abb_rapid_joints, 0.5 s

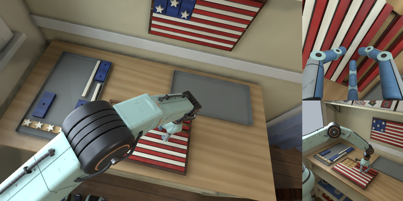R joints 45 56 71 6 59 -44, 419 -415 888, -8 13 -99, 99 -7 -9, 30, tips 0 -24 146, 19 12 146, -19 12 146. Torso joints 319. Base. Camera 160 -308 1647, 47 -3 -88, 14 -99 10
MoveAbsJ [44.9,56.1,70.6,5.5,58.9,-43.9], vmax, fine, tool0;
g_MoveTo 29.9;
Set_thumb [0.0,-24.2,146.1];
Set_index [18.6,11.7,146.0];
Set_middle [-19.2,12.1,145.8];
Set_torso [319.5];
Set_base [0.0,0.0,0.0];

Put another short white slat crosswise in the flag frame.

MoveAbsJ [39.0,51.5,75.7,5.3,57.3,-49.5], vmax, fine, tool0;
g_MoveTo 31.4;
Set_thumb [0.0,-24.6,146.0];
Set_index [20.7,11.7,147.0];
Set_middle [-20.0,12.4,146.1];
Set_base [0.1,0.1,0.0];
